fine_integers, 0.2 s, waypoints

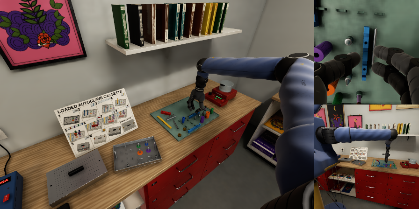R 805 -665 75, 4 1 -100, 98 21 5, 19, tips 0 -22 177, 15 20 178, -15 20 178. Base. Camera 137 -46 754, 74 -34 -59, -42 -91 0
80545,-66498,7488,19589,24210,572,1922,0,-2170,17651,1517,2019,17780,-1517,1986,17758,0,0,0

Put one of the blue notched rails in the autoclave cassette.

80460,-66517,6209,19591,24213,574,1982,0,-2223,17622,1517,2047,17747,-1517,2020,17769,0,2,2
